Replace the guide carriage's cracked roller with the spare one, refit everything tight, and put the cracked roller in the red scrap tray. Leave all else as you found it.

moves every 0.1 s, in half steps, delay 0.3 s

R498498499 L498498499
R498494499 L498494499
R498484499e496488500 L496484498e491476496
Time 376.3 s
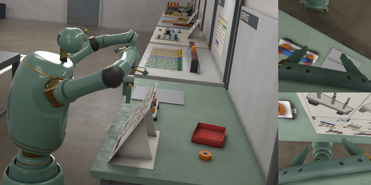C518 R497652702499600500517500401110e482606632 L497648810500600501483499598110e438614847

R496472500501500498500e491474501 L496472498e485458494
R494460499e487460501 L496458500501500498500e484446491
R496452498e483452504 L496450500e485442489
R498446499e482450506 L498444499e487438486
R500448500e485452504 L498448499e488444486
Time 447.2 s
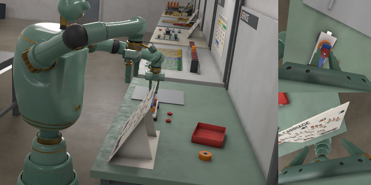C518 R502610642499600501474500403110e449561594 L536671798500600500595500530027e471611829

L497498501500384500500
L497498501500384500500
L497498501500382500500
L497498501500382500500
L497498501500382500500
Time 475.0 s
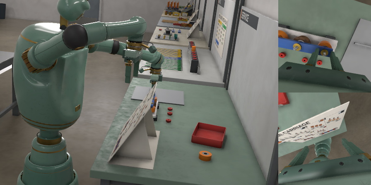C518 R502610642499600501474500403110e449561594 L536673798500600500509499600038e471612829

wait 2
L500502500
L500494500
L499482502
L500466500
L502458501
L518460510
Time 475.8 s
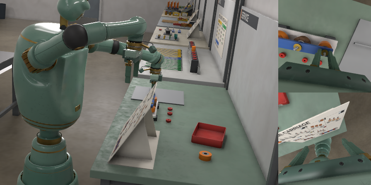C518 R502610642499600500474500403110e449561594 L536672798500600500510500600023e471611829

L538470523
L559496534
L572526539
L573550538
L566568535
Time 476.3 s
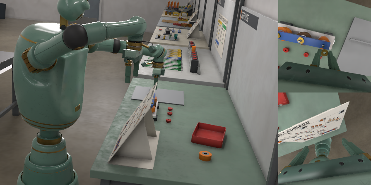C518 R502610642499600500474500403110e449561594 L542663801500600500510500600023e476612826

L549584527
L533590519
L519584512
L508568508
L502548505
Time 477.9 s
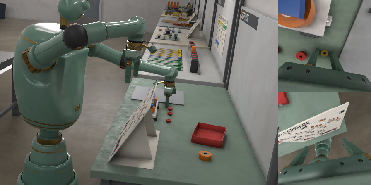C518 R502610642499600500474500403110e449561594 L560695812500600500510500600038e489627808

L497458497
L493428491e492468529
L486410483
L474406474
L463414458
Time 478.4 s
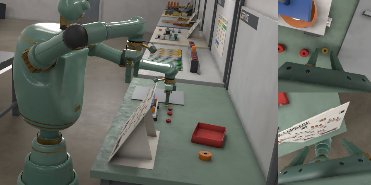C518 R502610642499600500474500403110e449561594 L560686811501600501509499600038e487623812

L454424444
L447438432
L442454423
L438474417
L436492416
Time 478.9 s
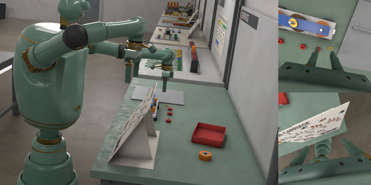C518 R502610642499600501474500403110e449561594 L550664799501600501510499600038e481614822

L443512426
L459532443
L474544463
L488544482
L496534494
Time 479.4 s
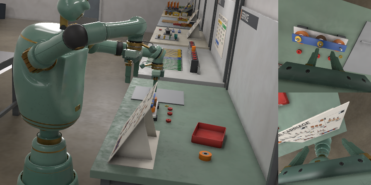C518 R502610642499600501474500403110e449561594 L536664779501600501509499600038e478613824

L498526499
L500516500
hold
L500500500
hold
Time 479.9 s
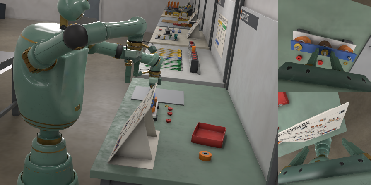C518 R502610642499600500474500403110e449561594 L534673777500600501509499600038e478617823

hold
L500500500500500500474
hold
L498500499
hold
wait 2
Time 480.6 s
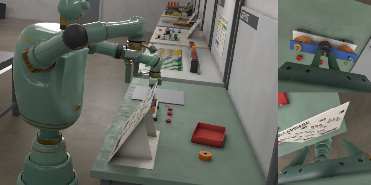C518 R502610642499600500474500403110e449561594 L534673776500600500510500600023e478617823

L498494499
L497486501
L497472501
L498460499
L486460498
L466466499
L444486500
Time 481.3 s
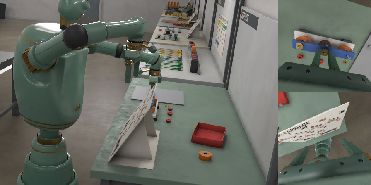C518 R502610642499600500474500403110e449561594 L534668776500600500510500600023e478615824

L423514498499500502500
L414542498
L418560498
L432574497
L449584498
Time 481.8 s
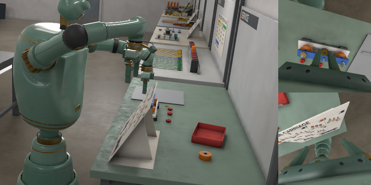C518 R502610642499600501474500403110e449561594 L518668776500600501510499600023e470609830

L467584497
L481574498
L491554501
L497536501
L500518500
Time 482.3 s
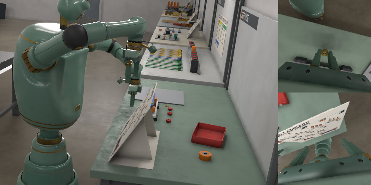C518 R502610642499600501474500403110e449561594 L506689775499600500510500600023e466612832

L498506499
hold
hold
L500500500500500500515
hold
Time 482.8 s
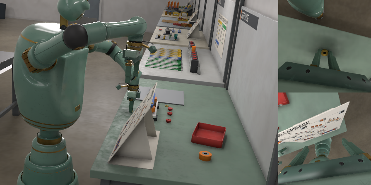C518 R502610642499600500474500403110e449561594 L506695775500600500510500600023e466614831

hold
hold
hold
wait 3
L499494502
L499482502
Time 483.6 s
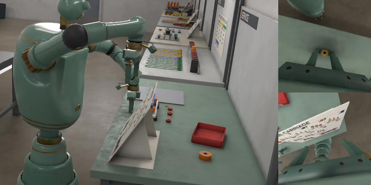C518 R502610642499600500474500403110e449561594 L506695775500600500510500600038e466614831

L503458499
L509432495
L516414487
L527412477
L543420466
L558428455
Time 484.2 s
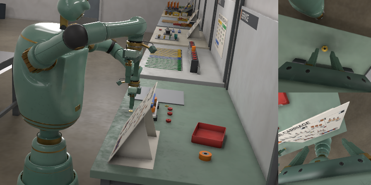C518 R502610642499600500474500403110e449561594 L507683775500600500510500600038e466609832

L569444445
L575462441
L571484445
L556512456
L534530471
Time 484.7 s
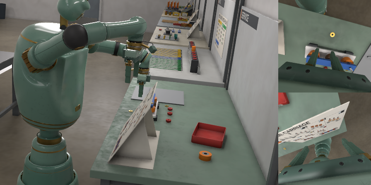C518 R502610642499600500474500403110e449561594 L521665764500600500510500600038e481616821

L514538487
L503536497
L500528500
L498518499
hold
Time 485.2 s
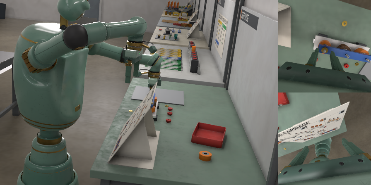C518 R502610642499600500474500403110e449561594 L532670755499600500510500600038e488622812

hold
hold
hold
L500500500500500500474
hold
hold
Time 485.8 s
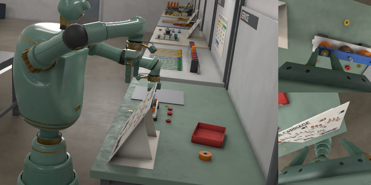C518 R502610642499600501474500403110e449561594 L532673755500600500510500600038e487623812

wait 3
L498496499
L498486499
L500472500
L499460502
L510460502
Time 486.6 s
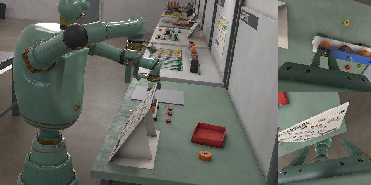C518 R502610642499600500474500403110e449561594 L532672755500600501510499600023e487622812

L532466503
L558486507
L580512510
L585538510
L578558511
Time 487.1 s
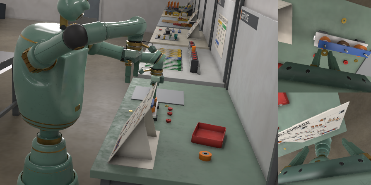C518 R502610642499600500474500403110e449561594 L539664756499600500510500600023e491619810

L565574510e512546451
L549586508
L533586505
L520576504
L508560501
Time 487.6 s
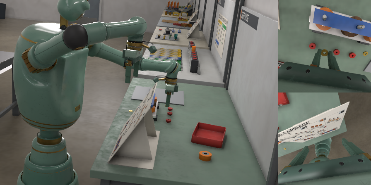C518 R502610642499600500474500403110e449561594 L558680759498600500510500600023e496628796

L500540500
L498522499
hold
hold
hold
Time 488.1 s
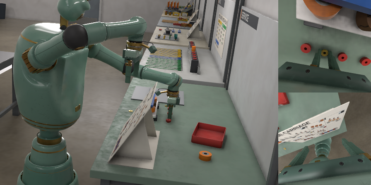C518 R502610642499600500474500403110e449561594 L561694759500600500510500600023e496633792

L500500500500500500515
hold
hold
hold
L497494501
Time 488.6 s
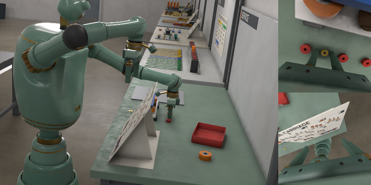C518 R502610642499600501474500403110e449561594 L561695759500600500510500600038e496634791

L497476501
L500452500500504500506
L497432503500522500500
L490418509500544500500
L472412519500572500500
L458414528500594500500
